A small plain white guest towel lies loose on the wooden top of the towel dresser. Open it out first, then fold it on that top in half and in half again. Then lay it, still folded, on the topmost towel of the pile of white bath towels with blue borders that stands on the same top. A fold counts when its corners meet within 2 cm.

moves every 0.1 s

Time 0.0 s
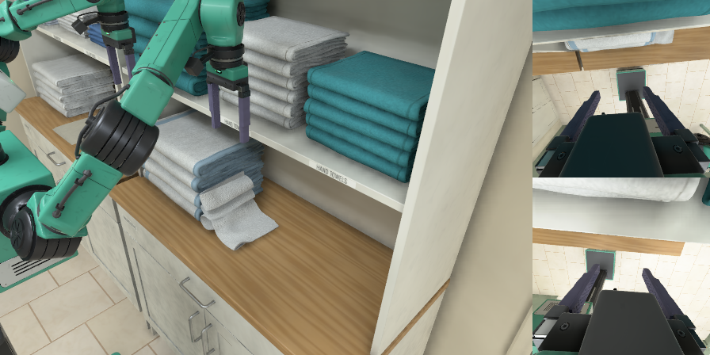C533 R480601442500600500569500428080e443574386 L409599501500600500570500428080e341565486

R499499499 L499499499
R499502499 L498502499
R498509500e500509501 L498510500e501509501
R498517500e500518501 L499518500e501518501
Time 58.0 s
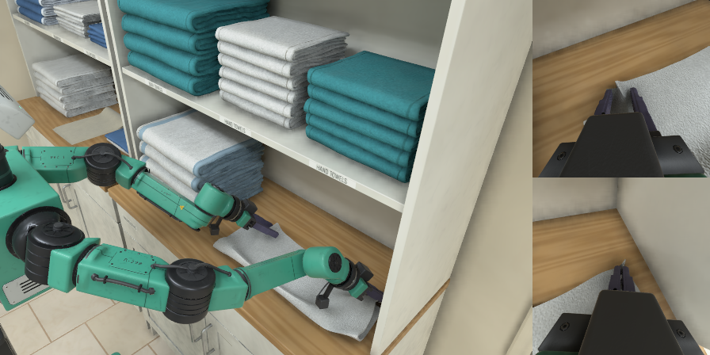C533 R571701421570569519531495405003e463646378 L504700482568568527538498407033e392642480

L499499501500500500495
hold
L498499500
hold
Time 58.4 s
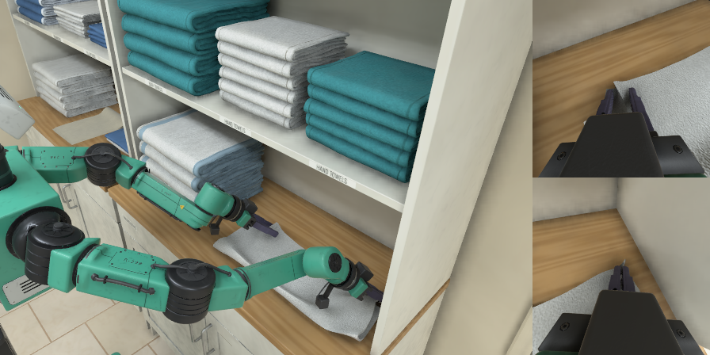C533 R571701421570569519531495405003e463646378 L504700482568568527538498407028e392642480

L499499500500500500490
L499499500500500500486
hold
hold
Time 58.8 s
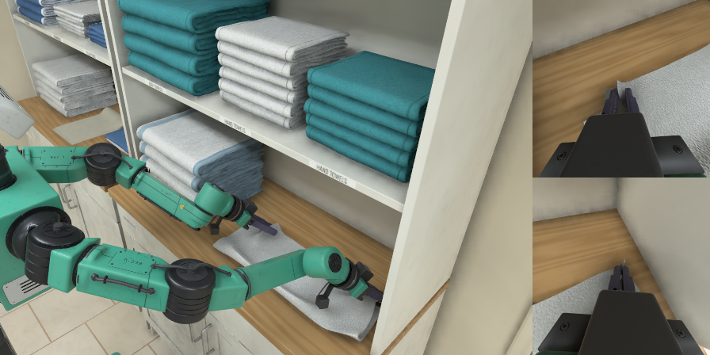C533 R571701421570569519531495405003e463646378 L504699482568568527538498407014e392642480

L498499501500500500493
L498499501500500500493
L499499500
hold
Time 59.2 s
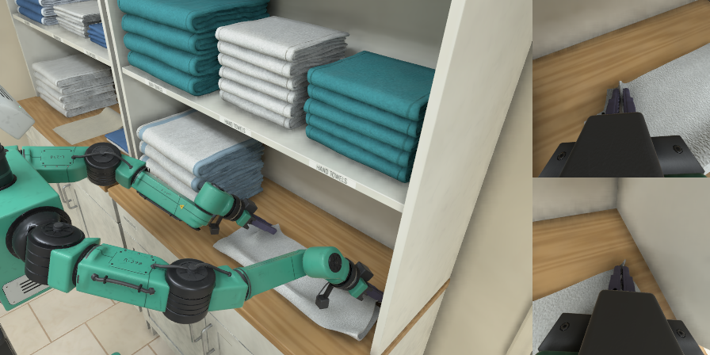C533 R571701421570569519531495405003e463646378 L504699482568568527538498407006e392642480

hold
hold
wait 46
R494488497500500501500 L495489498
R490476493501500502500e499485482 L491479495499500501500e499482513
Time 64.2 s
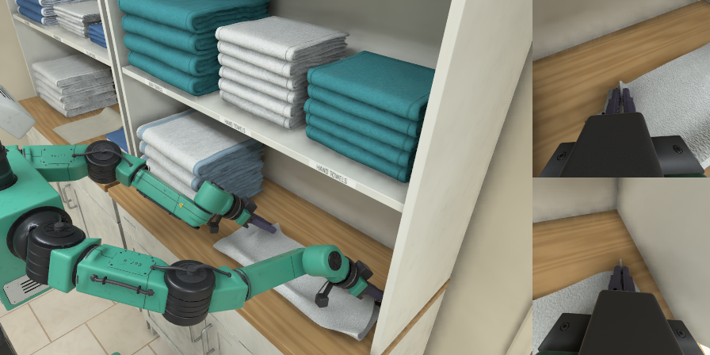C533 R570698420569570519531495405003e463645376 L504697481568568526538498407006e391641481

R488468489502500503500 L488473492e497479513
R486467487502500503500 L486473491499500502500e497481510
R484467485 L485474490e495482509
R482468483501500502500 L484475488e495482509
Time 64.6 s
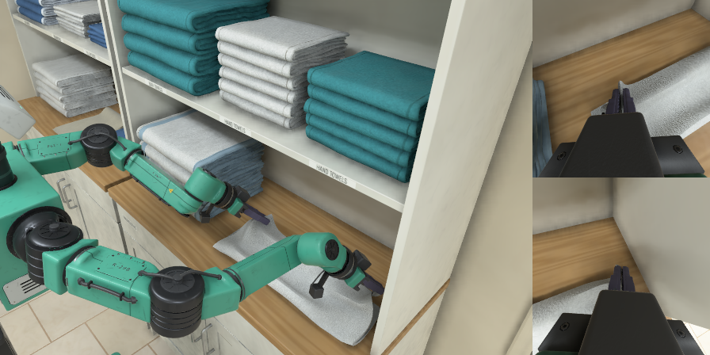C533 R565685414567571521531498405003e461639365 L498686477567570526538498407006e389632487

R479469480 L481474484500500501500e494482509
R475470478 L477474481e493483509
R471473474 L474476479e493482508
R469477472 L472480477
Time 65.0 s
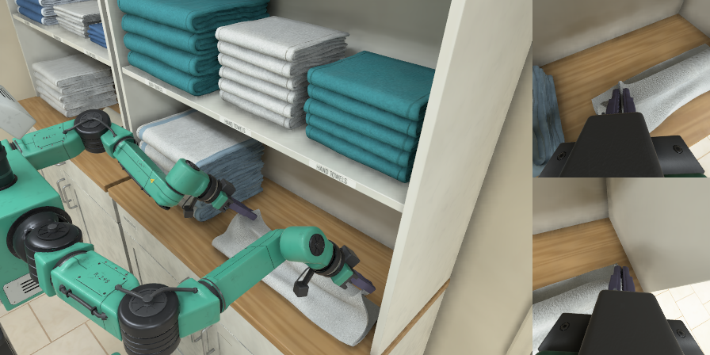C533 R554674404566572521531499405003e454634352 L489676469567570526538498407006e386624491

R468481471 L471483475
R468485470 L471486473
R468489469 L470490473e497489500
R471494473 L473495476
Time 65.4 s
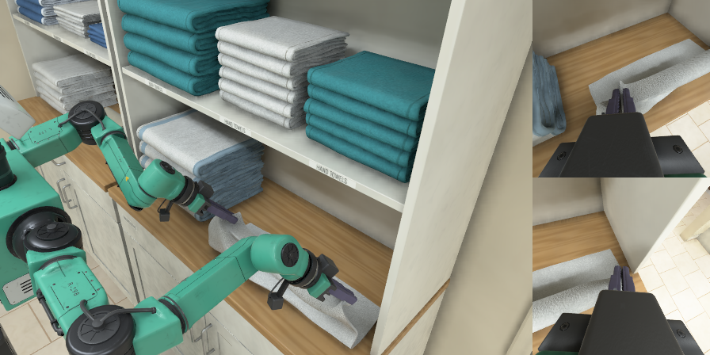C533 R542669392566572521531499405003e441631339 L477670457567570526538498407006e383619493

R490505492 L491505494
R512516513 L513514514
R525523524 L525521524
R526525525 L526522525
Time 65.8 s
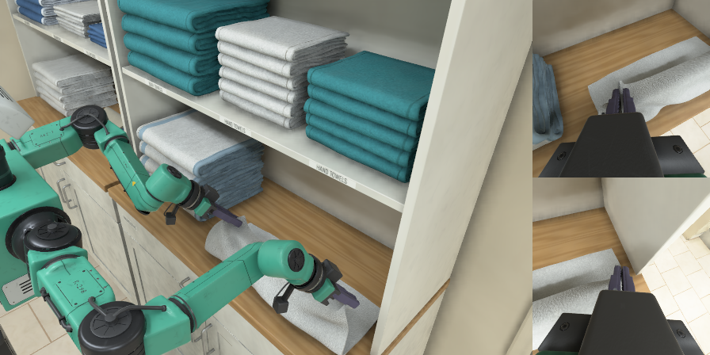C533 R547676397565573521532500405003e444632341 L482677463566571526538498408006e384622493

R522523521 L523521522e505512495
R519522518 L520519520
R517522516 L517519518
R516523516 L516520517
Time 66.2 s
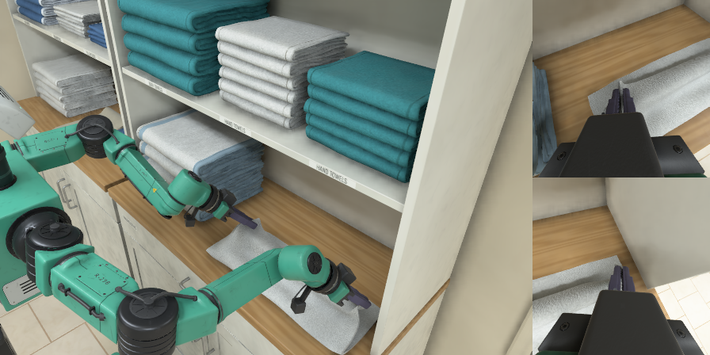C533 R556687405565572522532500405003e453636351 L491686471566571526538498408006e387628491

R514523514 L515519515
R512521512 L513517514
R509517509 L509514510
R506512507 L505511507
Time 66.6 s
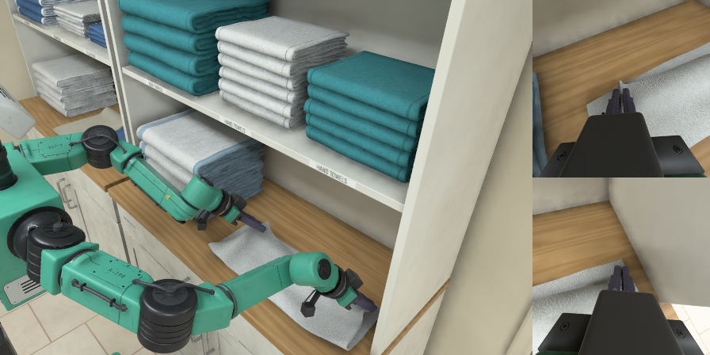C533 R561696410566572522532500405003e458639359 L497693476566571526538498407006e389634488

R502506503 L502506504
hold
hold
R498499500 L498499500
hold
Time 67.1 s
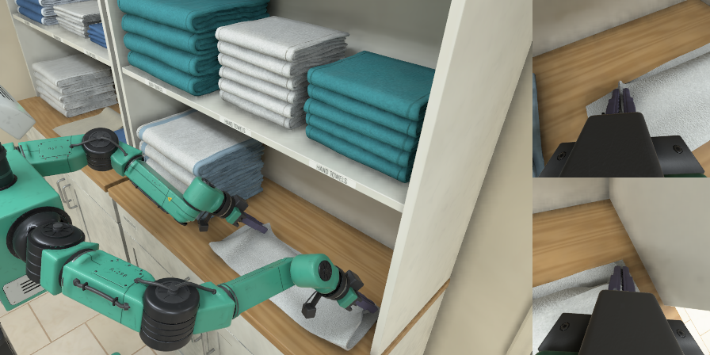C533 R561697411566572522532500405003e458640360 L497694477566570526538498407006e389635487

R499499500
hold
hold
R499498500500500500510 L497494500
L495489500
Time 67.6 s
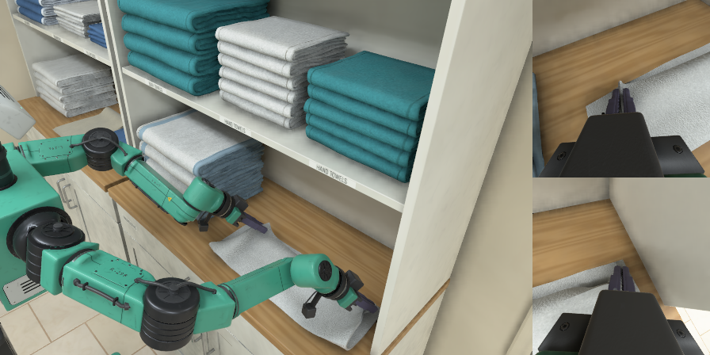C533 R562697411566572522532500405003e458640361 L497693477566570526538498407006e389635487

R499497500 L495487501
R498497500500501500513 L495488501500500500518
R498496500 L495491501
R498494500500500500513 L496493501500500500540e499493501
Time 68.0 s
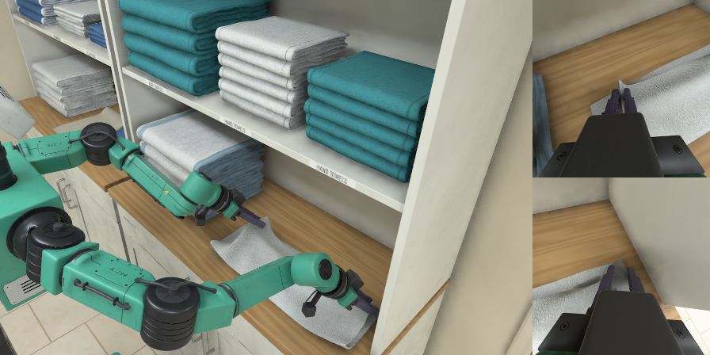C533 R562697411566572521531500405024e458640361 L495689477566571526538498407023e388632489

R498493501 L497495501500500500525
R497494501500500500513 L497495501500500500526
R497494501 L496495502
R497493500 L495495502
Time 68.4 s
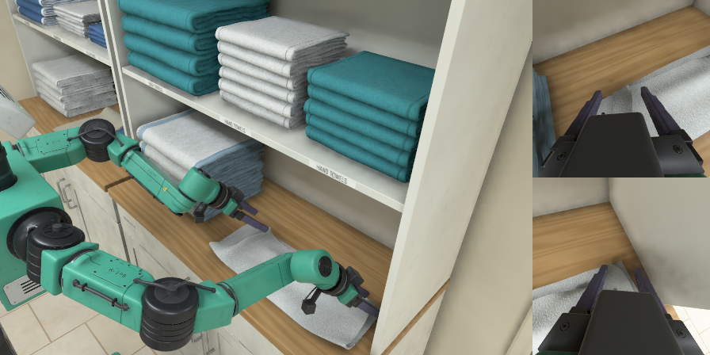C533 R561695411566572521531500405050e458640360 L495687477566571526538498407072e387630490

R496487500499499504500 L493492503498499504500
R493480500497498508500 L490488503496498507500
R491477500496497510500 L488486503496497509500
R491476500496496510500e507488512 L488486502496497510500
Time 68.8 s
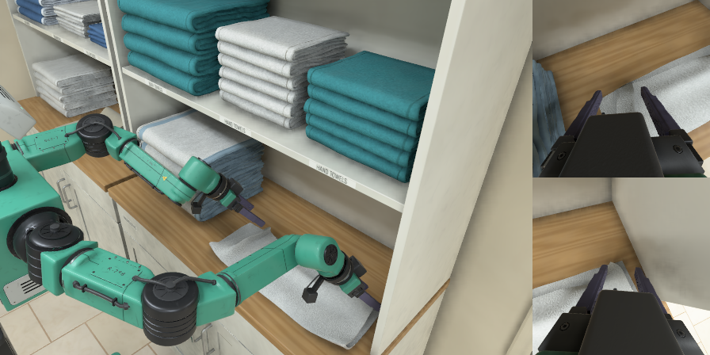C533 R559688411558579520534499406050e459637361 L491683479559577524541498409072e386626491

R491476500496496510500e507489515 L488485502496497510500
R492477500497497510500e507491517 L488487502496497509500
R493487500498499507500 L492492501
L496496501499499502500
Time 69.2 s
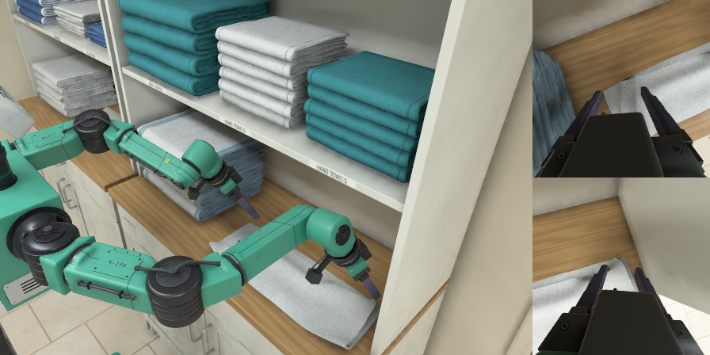C533 R557680411546586519538500407050e461633366 L488678479549584522544498410072e387623489

R498499500
R499498500
R496499503500499500484 L499501500501500500478
R482501517499495501500 L503505501502500498500
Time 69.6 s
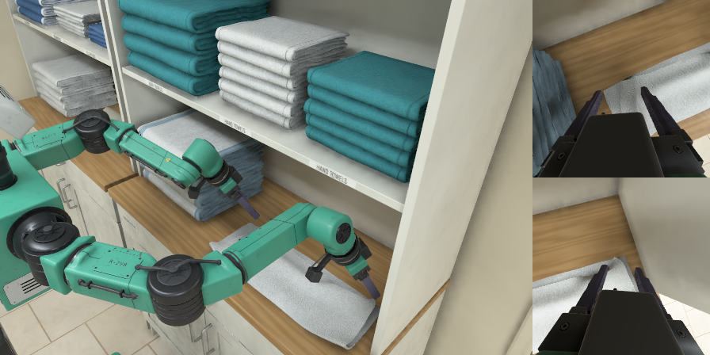C533 R556680411546587519538500408048e461633367 L488678480548585522544498410072e387623489

R467503533498491502471 L507510502503499495460
R459505541498489503500 L509512502504499494461
R458506542498488503488 L509512503504499494472
R459509541499488504500 L508512502503499495500
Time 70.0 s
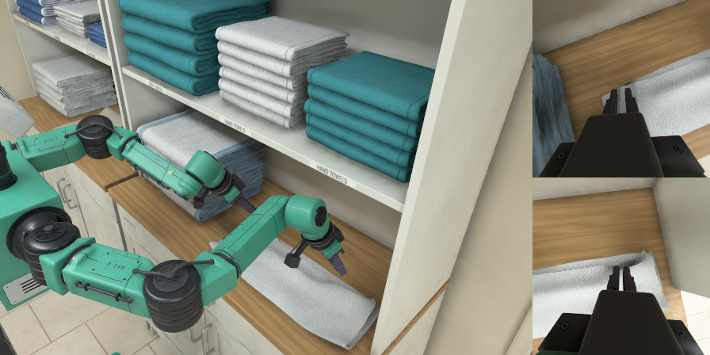C533 R541682427540589523551499414005e460634364 L492683481554580527546500411006e389627487

R460512540499489504495 L507512501503499495494
R462516540499489503500 L506512502502499496500
R465520539499490502500e504501511 L506511502502499497500
R468527537499491502500e504504514 L504511502
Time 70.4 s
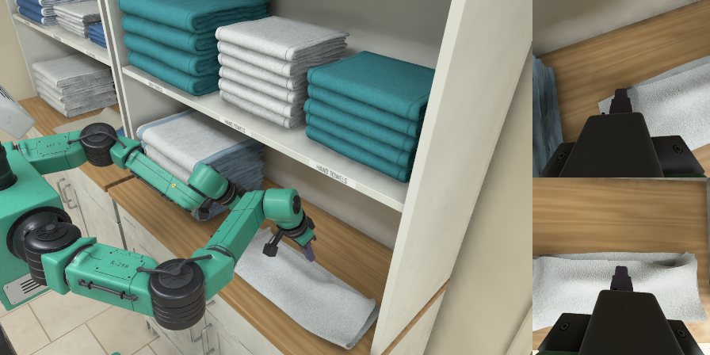C533 R526689444533591527564500423000e462635367 L495689481557576531547500412000e390631485

R472530532499492502500 L502511501
R481524520499495501500 L500512499
R493513507500498500500 L499512499500500499500
R498509500 L499513499e502505495
